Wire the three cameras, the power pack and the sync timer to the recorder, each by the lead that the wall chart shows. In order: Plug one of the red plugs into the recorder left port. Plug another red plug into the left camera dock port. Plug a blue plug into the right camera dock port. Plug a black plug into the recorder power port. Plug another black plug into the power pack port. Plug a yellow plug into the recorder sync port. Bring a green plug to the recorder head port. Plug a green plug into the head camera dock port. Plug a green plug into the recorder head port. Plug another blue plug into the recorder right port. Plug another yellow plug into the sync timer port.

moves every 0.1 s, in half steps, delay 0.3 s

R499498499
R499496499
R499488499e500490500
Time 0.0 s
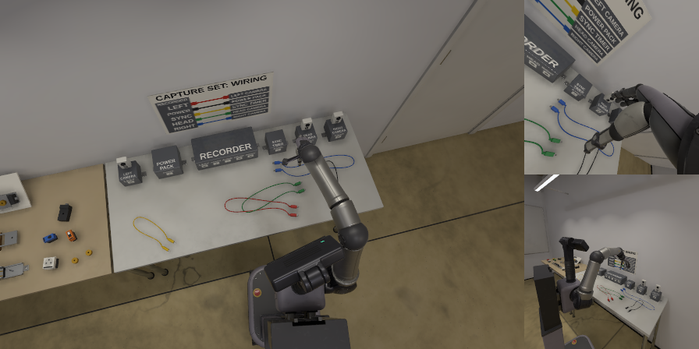C568 R538796393503600495499505600081t513490603i518589604m503590605r489590602e574756303

R499478499e500478500
R499464499e500464500
R499454499e500456500
R500444500e500452500
R500440500e500450500
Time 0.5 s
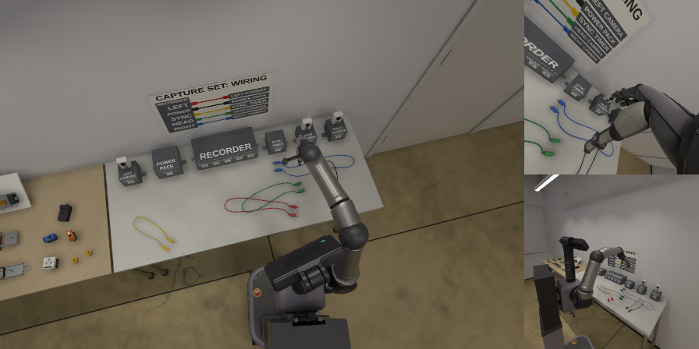C568 R538793393503600495499505600081t513490603i518589604m503590605r489590602e575753303

R499440499e500450500
R499444499e500450500
R499450499e500450500
R499450499e500450500
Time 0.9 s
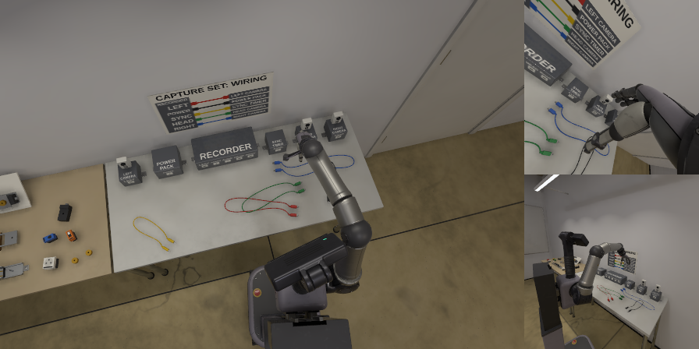C568 R538784393503600495499505600081t513490603i518589604m503590605r489590602e575744304

R499448499e500450500
R499448499e500450500
R499452499e500450500
R499450499e500450500
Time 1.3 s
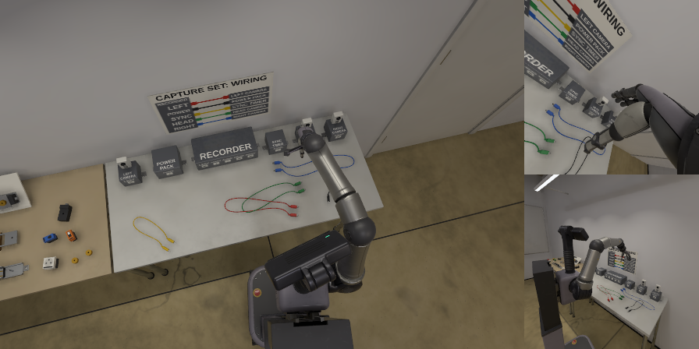C568 R538775393503600495499505600081t513490603i518589604m503590605r489590602e575736303

R499450499e500450500
R499448499e500450500
R499448499e500450500
R499452499e500450500
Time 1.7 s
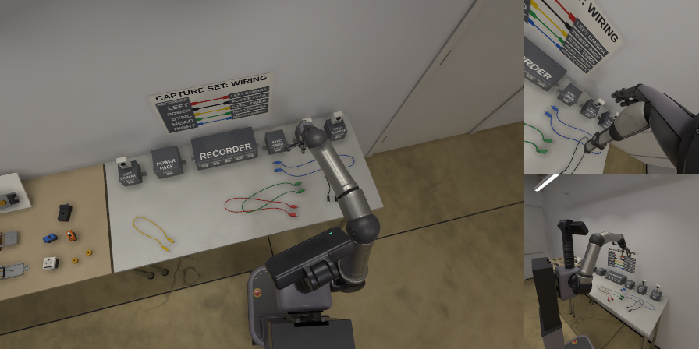C568 R538766393503600495499505600081t513490603i518589604m503590605r489590602e575727303

R497452500e500450500
R497450500e500450500
R499448499e500450500
R499450499e500450500
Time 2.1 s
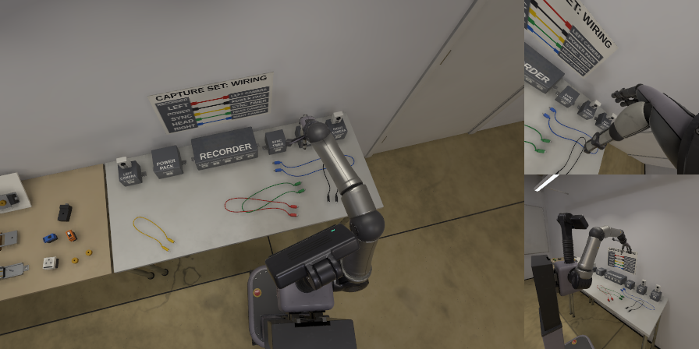C568 R538757393503600495499505600081t513490603i518589604m503590605r489590602e575718303

R499448499e500450500
R500450500e500450500
R499454499e500450500
R499464499e500452500
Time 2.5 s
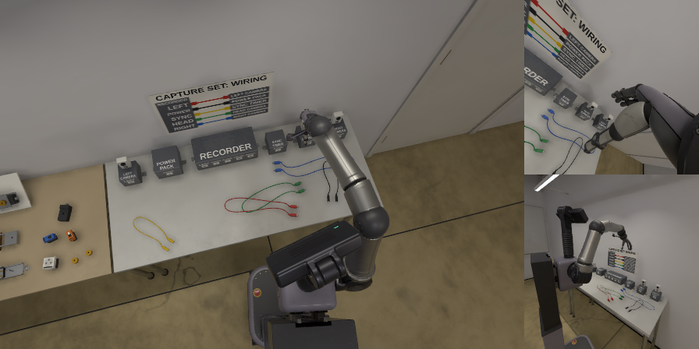C568 R538748393503600495499505600081t513490603i518589604m503590605r489590602e575709303

R499476499e500466500
hold
hold
hold
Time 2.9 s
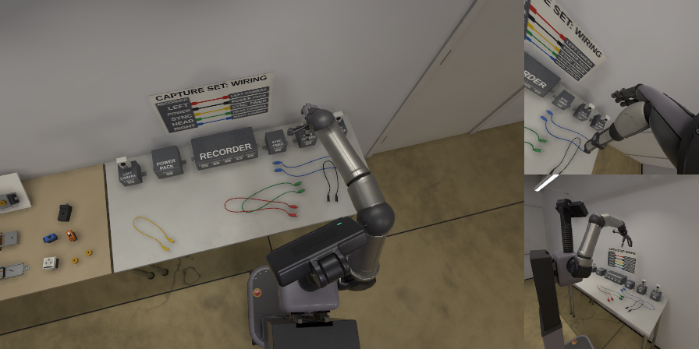C568 R538741393503600495499505600081t513490603i518589604m503590605r489590602e575701303

hold
Rr500497501
Ri501500500m501500500r500480499
Ri502500500r501451484
Rm502500500r502450462
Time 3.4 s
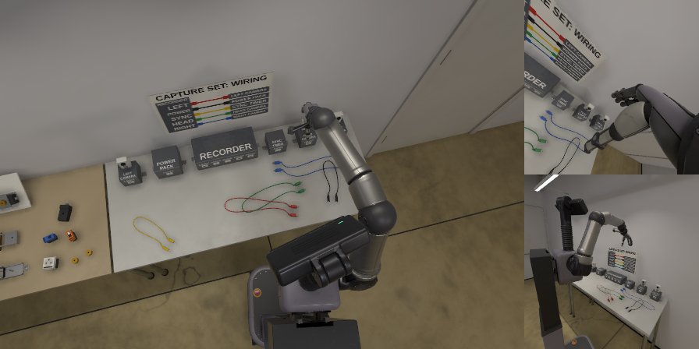C568 R538740393503600495499505600081t513490603i518589604m503590605r489590602e575700303

Rr502469458
hold
Rr500500488
Rr500501495
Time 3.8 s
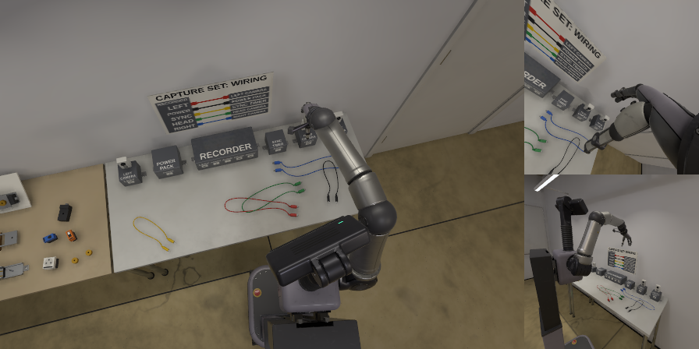C568 R538740393503600495499505600081t513490603i520589604m505590605r491536576e575700303

hold
R496502499499500501500
R492512500496500504500
R486528503493500510500
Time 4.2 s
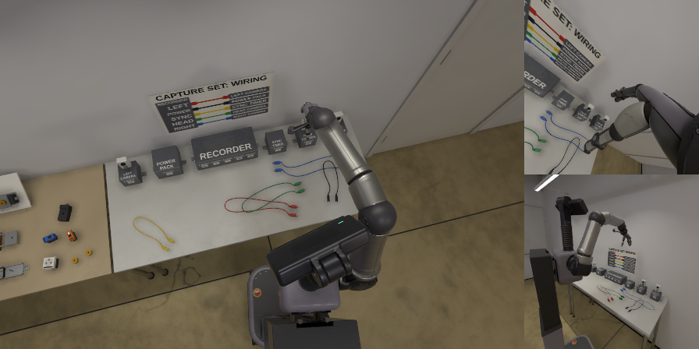C568 R538740393503600495499505600081t513489603i520589604m505589605r491534556e575700303

R479544505489502514500
R470560505483502520500
R463574504479504525500e519522546
R456586502474504530500e525528555
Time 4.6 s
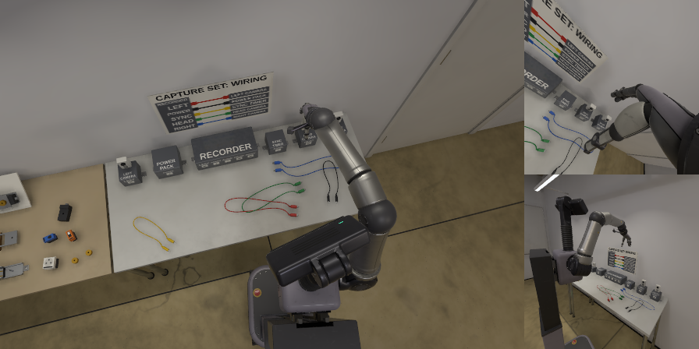C568 R537743393500600492498508600081t513489603i520589604m505589605r491534556e575701306

R452598498470508535500e527536562
R448606494466510539500e527544564
R443614487461514543500e531554569
R442618480456520546500e534564571
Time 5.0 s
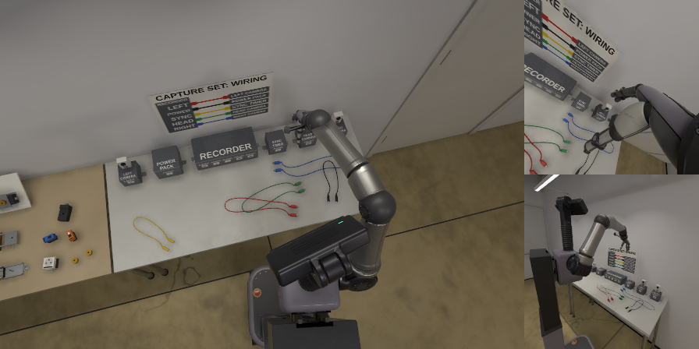C568 R530756394484596479498521598081t513489603i520589604m505589605r491534556e578706315

R441620474450524549500e538574573
R441620469446530551500e540584571
R443618465442534552500e543594568
R447616463436540552500e542604563
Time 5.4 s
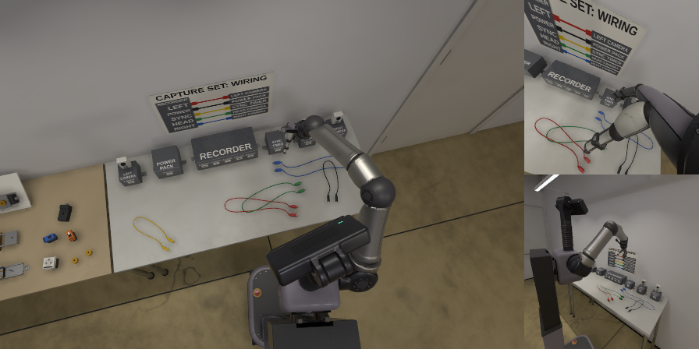C568 R521775393458581459499545589081t513489603i520589604m505589605r491534556e583717327

R452612460430546550500e548614554
R462610458427552547500e548622546
R471608458422556544500e550630534
R481608459419558541500e553634520
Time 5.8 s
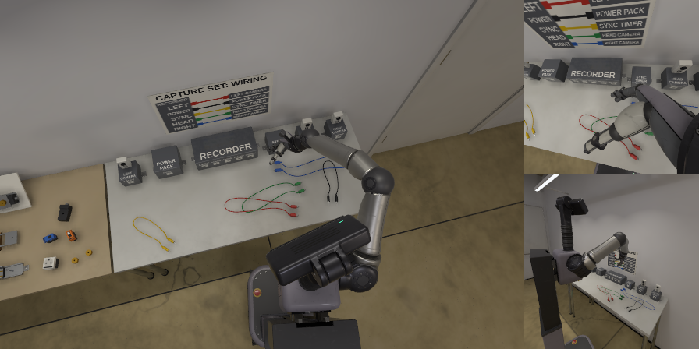C568 R512795388427545448497574567081t513489603i520589604m506589605r491534556e590734339

R492608465416564539500e550638509
R502612477414572534500
R516618510414592529500
R532626559423614517500
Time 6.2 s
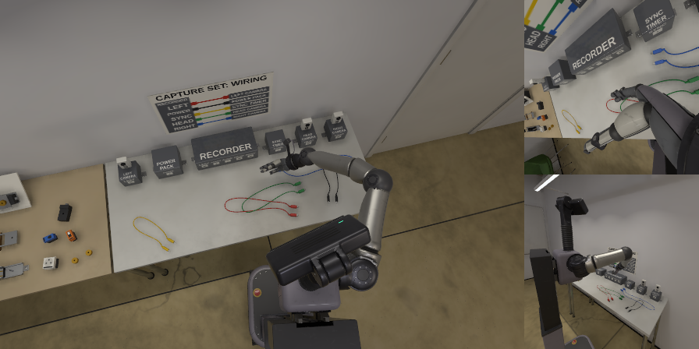C568 R508815383406501466491596527081t513489603i520589604m505589605r491534556e599757344

R552626602435628499500
R572618619449626479500
R583602610455614463500e461534507
R590588583457600453500e448520514
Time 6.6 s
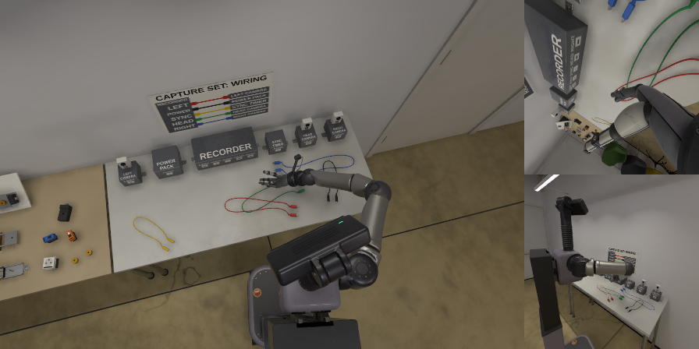C568 R513838388406483529478597486081t513489603i520589604m506589605r491534556e604779341

R589576546452588449500e444510515
R584566508446578446500e441504515
R573552476441568449500e442502514
R558536451435558452500
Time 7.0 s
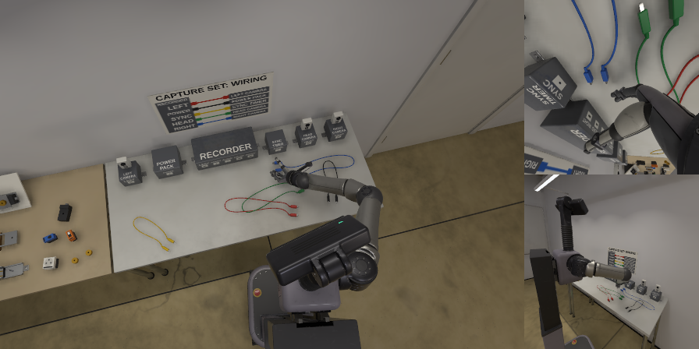C568 R530857405446516583484595472081t513489603i520589604m506589605r491534556e597784343

R545526427433550455500i501506498
R532520412430540461500i502512497m501509499
R518510403430532466500i502515496m501513499
R505498402432526473500i503518494m501516498
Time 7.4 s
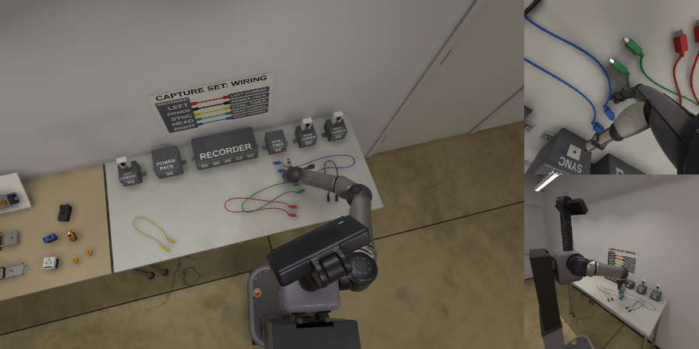C568 R542864400491556583494582444077t513489603i518578607m505581606r491534556e588783345

R495484407436520477500i503518493m500517497e453504502
R487472415440514482500i501508496m500517497e453498502
R483460425446510487500i499500500m500507498
R480456434452506490500i499497501m500496501
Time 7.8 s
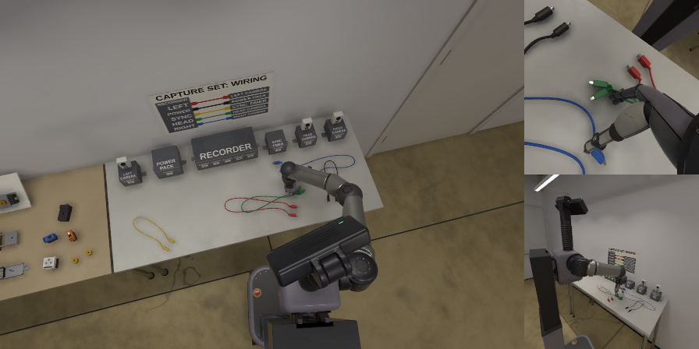C568 R545865383519584551493553416081t513489603i520590604m506585606r491534556e580785345

R482458447459504494500m500493502
R482464455465502497500m500494502
R485470466472502498500
R490478476480502498500e483496500
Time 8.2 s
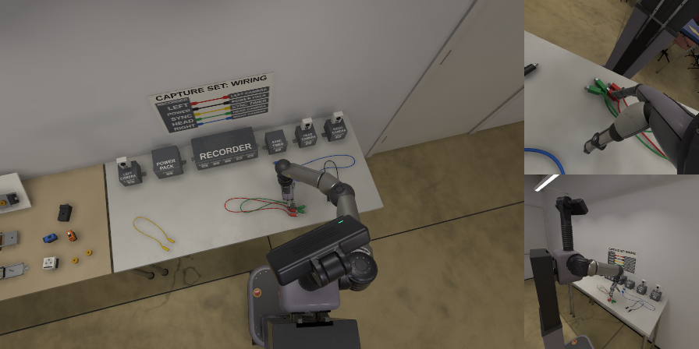C568 R543859370528594520491524403081t513489603i520589604m506594604r491534556e575785345

R495486485487500499500i500503499
R498492493
hold
hold
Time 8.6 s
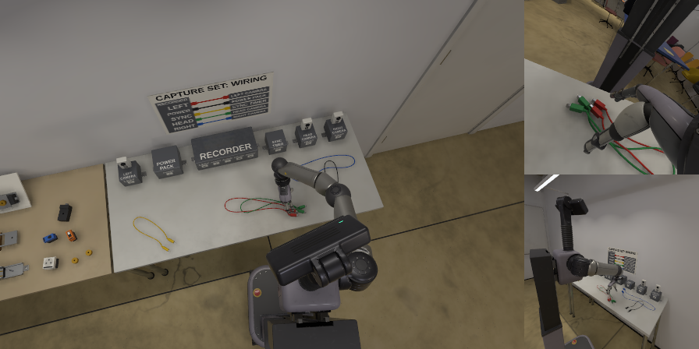C568 R541854365530595504490508401081t513489603i520586605m506590605r491534556e572785345

hold
hold
hold
R497498497
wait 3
R501500499t500501500i500499500m500499499
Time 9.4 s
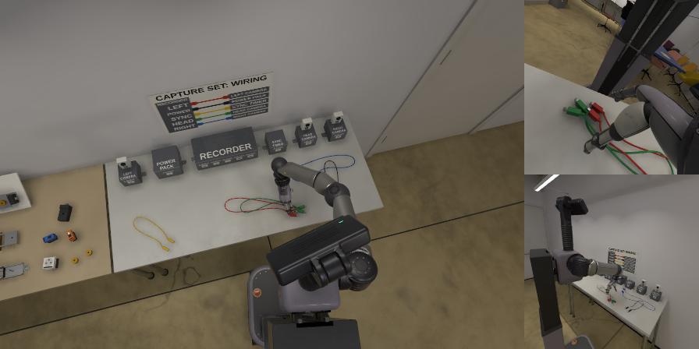C568 R540854364530595503490506401081t513489603i520588605m506590606r491534556e572784345

R504502496500504500500t500509501i500491501m500490500
R511508491500506500500t500512501i500488500m500488500
R517514485500508500500t500514500m500488500
R522520483500508500500t500513500i500491499m500488500
R524522481501510499500t500513500i500488500m500488500
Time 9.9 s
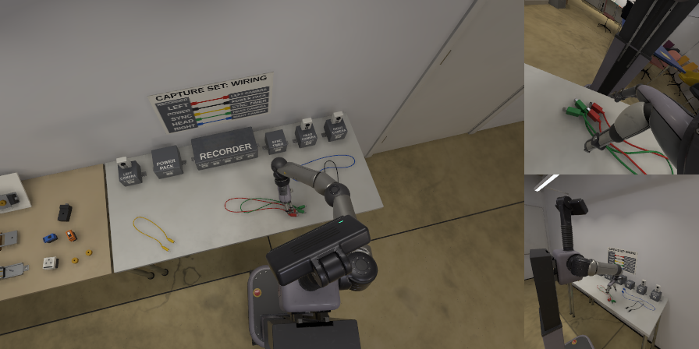C568 R541854364530595503489506401075t513495604i520582606m506584605r491534556e573785345

R525524482500510500500t500514500i500487500m500488500
R526522481500510500500t500513500i500488500m500488500
R526522481500510500500t500502500i500499500m500499500
R525522480500510500500t501512497i500494499m500494498r500500498
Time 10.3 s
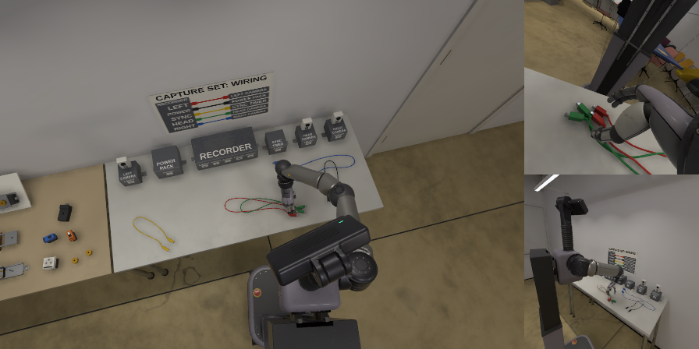C568 R545858361530595501484506401044t513511604i520567605m506569605r491534556e578786345

R524524481500508500500t500503500i500496500m500495500r501500500
R519530485500508500500m500496500
R514534488t500501500i500499500
R501534493t501516495i499492498m499493497r499500498
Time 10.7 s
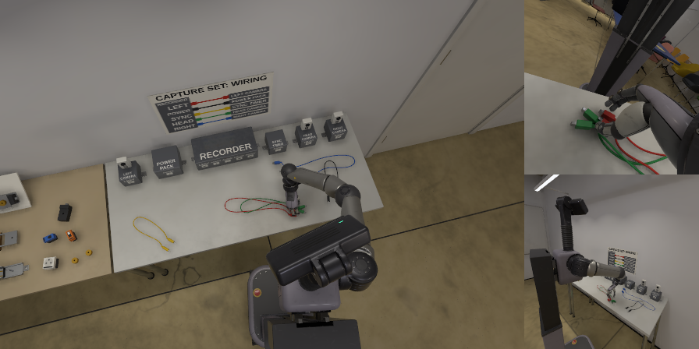C568 R549862358530595499478506403024t513523603i520559605m506560604r491534555e584787344

R487528499t500504499i500498499m500498499r499500500
R475522503t500507498i500496499m500495499r500500498
R465516508t498488504i501504502m500506504r500500501
R459512508t494486504
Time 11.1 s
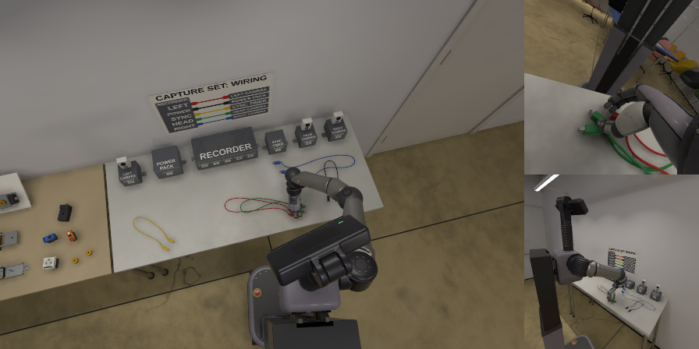C568 R552867356530595498475506403009t514531602i519553604m505553603r492534555e583790343

R455510509t490484504m500507504
R462510508t494491501i500501500m499507504
R472510506t499500500m499507504
R482510502503502500500t502503499m499507503
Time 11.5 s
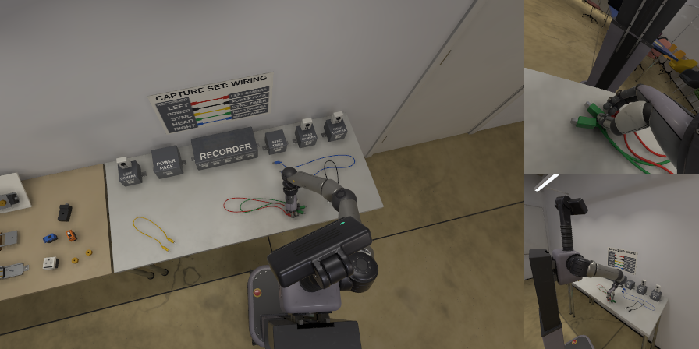C568 R547868358530595498476506403019t514523605i520556606m506553603r492534555e576792342

hold
Rt501502500m498503501
Rm498501500
hold
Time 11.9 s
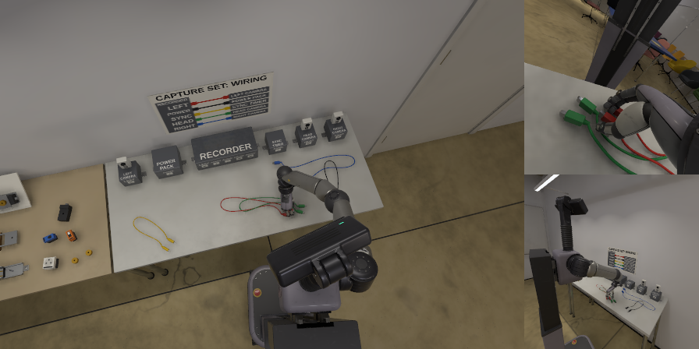C568 R543869359530595498475506403024t512521605i520556605m506559606r492534555e573793342

Rm498500500
hold
Rm498500500
Rm498500500
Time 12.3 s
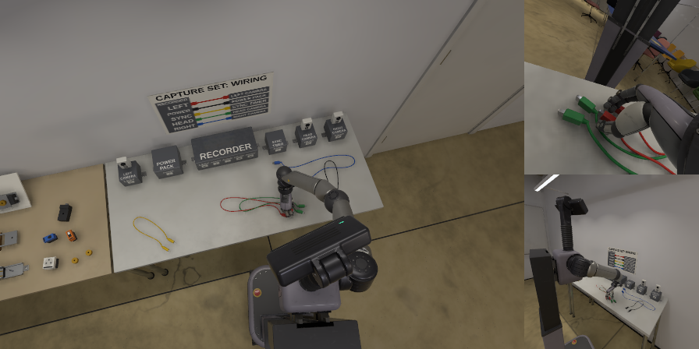C568 R543869359530595498475506403023t513522605i520556605m506558606r492534555e573793342

R497506500m498500500
R496506502m498500500
R492506503
R489506503m499499500
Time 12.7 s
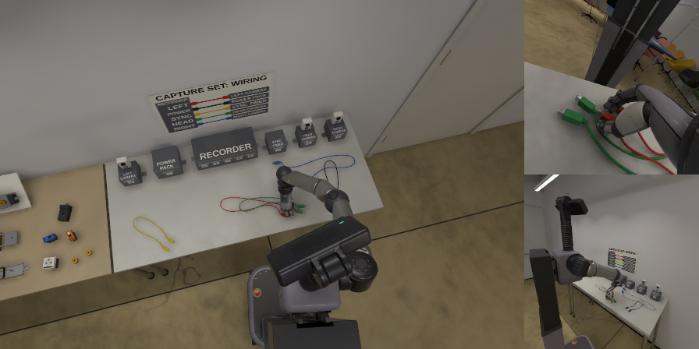C568 R543869359530595498475506403023t513522605i520556605m505558606r492534555e573793342

R490500504
R492500503
hold
hold
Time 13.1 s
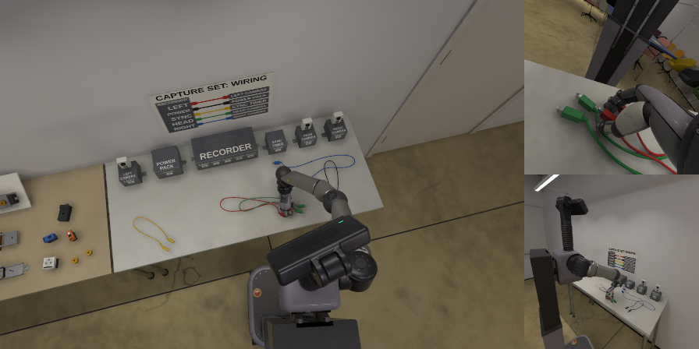C568 R541870359530595498475506403022t513522605i520556605m504557605r492534555e571794341

Rt500500499
Rm501499500
hold
hold
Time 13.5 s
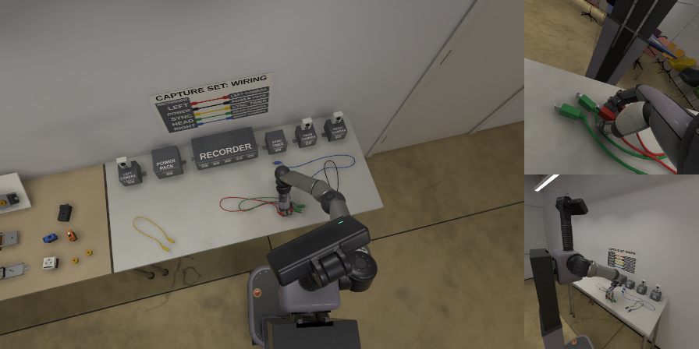C568 R541870360530595498475506403022t513522605i520556605m504557605r492534555e570794341

Rt500503501i500494500m501495500
hold
Rt500504501i500494500m500495500
Rt500506500i500496500m500496500
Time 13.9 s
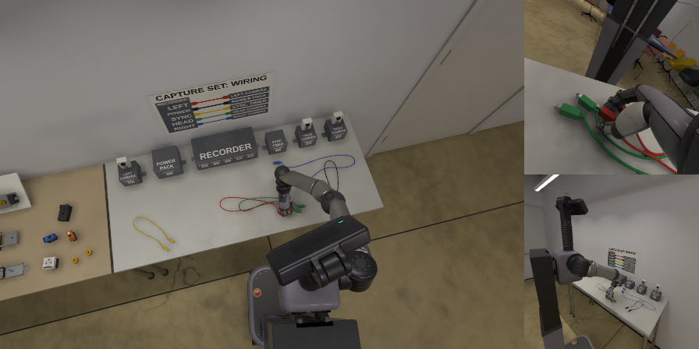C568 R541870360530595499475507403021t513522604i520556606m505556605r492534555e570794341

Rt500504499i500498499m500499499
Rt500510497i499494498m500495498r500500499
R500496497t500514496i499492498m499493498r500500497
R500490497t501516495i498491498m499492498
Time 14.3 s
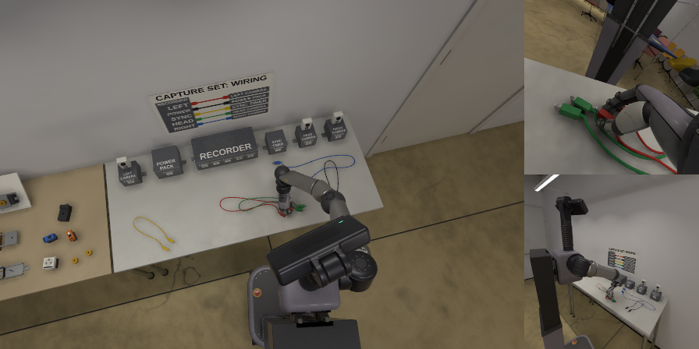C568 R541870360530595499475507403011t513526605i520550606m505550605r492534555e570794341

R500476497t501517494i498491497m499492497r500500498
R501450499t501515495i498492497m500493497r500500498
R504426498t501511497i499494498m500495498r500500498
R504422498t501508497i499496498m500496498r500500498
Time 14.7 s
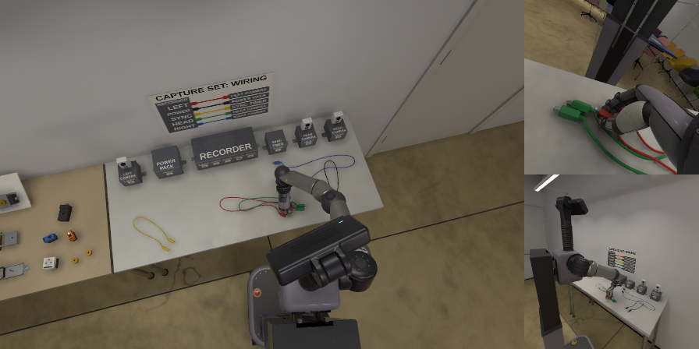C568 R541869359530595499475507403007t513528605i520548606m505548606r492534553e571793342

R503436497t501506498i500497499m500497499r500500498
R500462497t501505499m500498499r500501499
Ri500497499
Rr500500501
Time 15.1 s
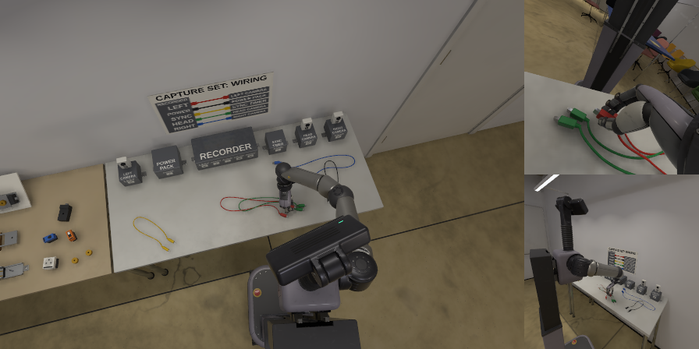C568 R541858359530595499475507403008t512528605i520548605m505548605r492534550e578785345

Rt500505499i499498499m500498499
Rt500504499m500499499r500500502
R496492499r500500502
R483464500500498500500t500503499i500499500r500500502
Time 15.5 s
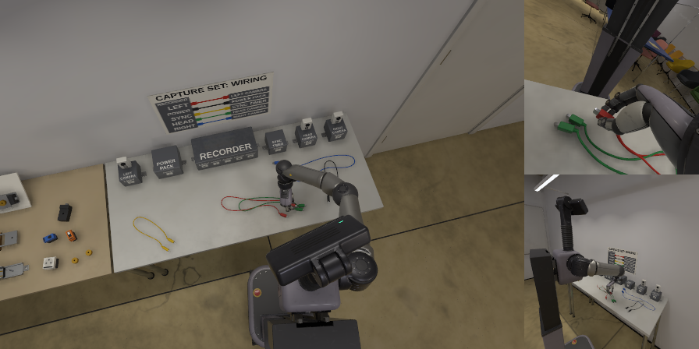C568 R541854359530595499475507403009t513527605i520548605m505549606r492535550e579784345

R466432504504494501500t501504499i500498500
R451400505514482503500t501506498m500498499
R444382504524468504500i499497499m500497499r500500499
R438376504531458505500
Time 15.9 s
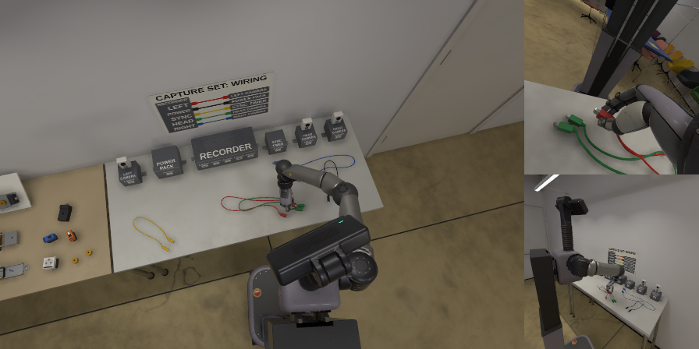C568 R540851360530595499475506403009t512527605i520548606m505549605r492534552e578781346

R438380504537452508500i499496499
R442384503538450512500t501508498m500496498r500500499
R446388501540448516500t501509497i500495498r500501498
R452392501540446519500t501509498e501428493
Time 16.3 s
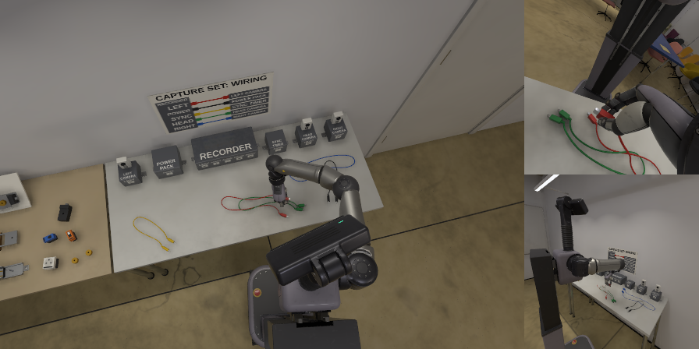C568 R530831361526595518494520402009t512527604i520548606m505549605r492534552e575766348

R455398504540446522500t501508498r500501498
R459400505539446526500t501509498i499496499
R460402504539446529500
R458402504536446532500
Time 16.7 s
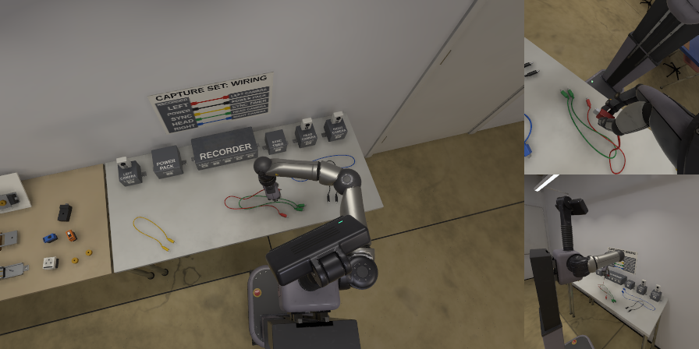C568 R520812362506588546521544413008t512527605i520547605m506549605r492535550e575753346

R456402505536448535500t501507498m499497499
R454402508532448539500t501506498i499497498
R455402509531448540500t501505499i499497499m500498499r500499501
R458402509526450542500t501504499i499498499r500499502
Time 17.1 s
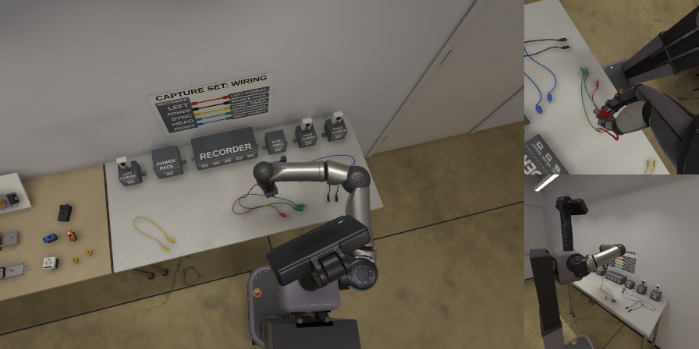C568 R512794364472574562536567435008t513528605i520548606m506549605r491536549e580743344

R459402511524452545500t501507498i499497499m500497499
R455396509519452546500
R451388511515454548500
R445384511512458548500t501507498i500496499m500496498r500500499
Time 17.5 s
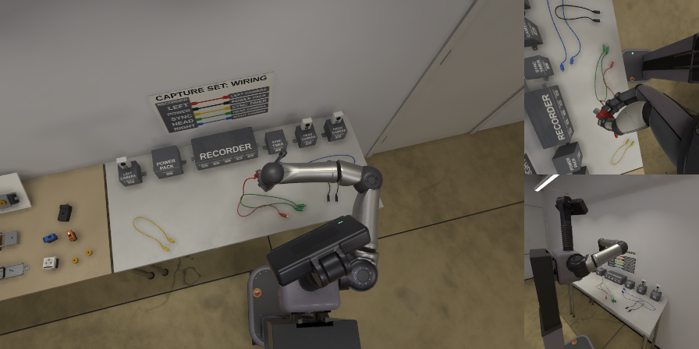C568 R504777366438551559533586460009t512527605i520548605m506549605r492535550e588740342

R442384511509460545500e496520507
R442386508507464542500t502508498e479516510
R444390504504470537500i499496499r500501499e466508509
R455410504502480527500
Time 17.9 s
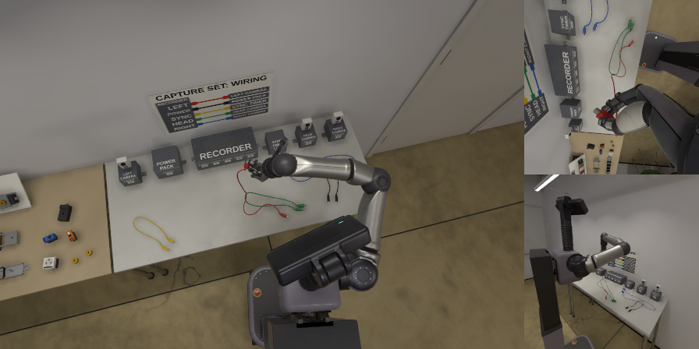C568 R495758368413525541516596475008t512528605i520548606m506549605r492535550e591742342

R466434504500486517500
R482464502t501506499m499497499
R492484500i499497499r500499501
Rt501505499
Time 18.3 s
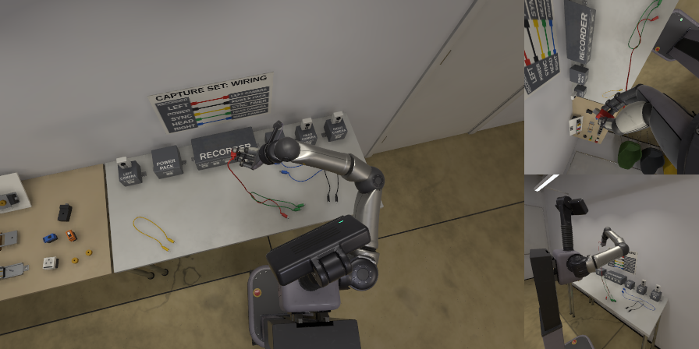C568 R486740370404506526500598478008t513528605i520548606m506549605r492536549e586743343

Rm500498499r500499502
Rt501504499i500498499
Rt501503499r500500502
hold
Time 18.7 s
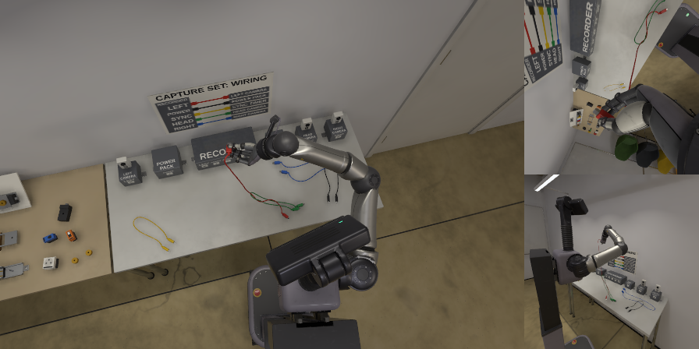C568 R484737370403503524498598478009t513527605i520548606m505549605r492535550e584742343

Rm500498500r500500502
Rt501505499
Rt501507498i499497499m500497499r500499500
Rr500500499
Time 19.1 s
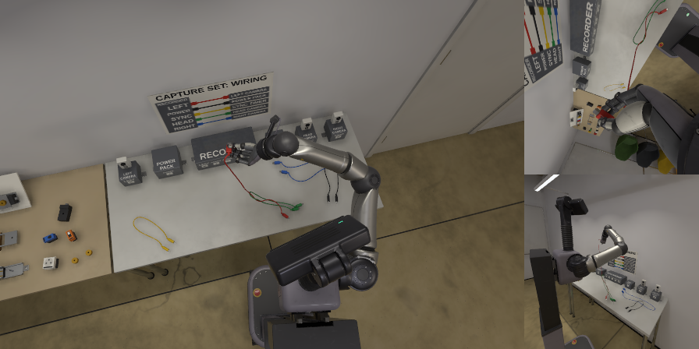C568 R484737370403503524498598478009t513527605i520548605m505549605r492535552e585742343

Rt501505499r500500498
hold
Rt501505499
R497480500501500501500
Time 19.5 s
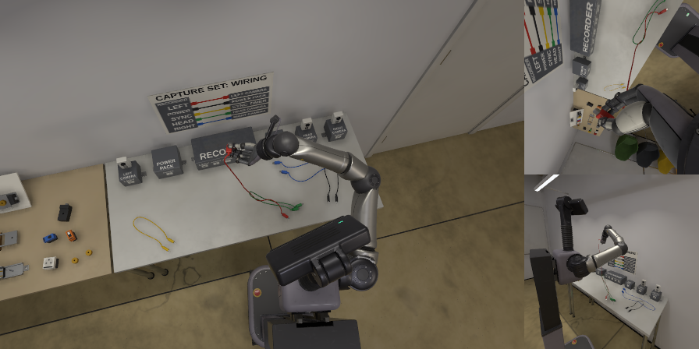C568 R484737370403503524498598478008t513528605i520548605m506549606r492534552e585742343

R496450502503502503500i500498500
R492412503506504511500t501505499r500500501
R487382502512508520500
R486364497518512531500t501504499m500498499
